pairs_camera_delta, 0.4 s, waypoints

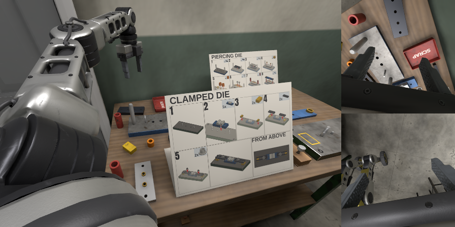R 493 289 -144, 0 81 58, 62 46 -64, 110. L -167 -187 668, 0 81 58, 45 -52 73, 78. Base. Head 52 36. Camera 462, 0 -81 -58

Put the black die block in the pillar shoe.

R: position x=+0 y=+0 z=+0 | L: position x=+2 y=+112 z=+82 rotation rx=-0.2 ry=-22.0 rz=-15.8 | base forward=+0 left=+0 turn_left=+0.0 | head pan=-0.1 tilt=+0.0
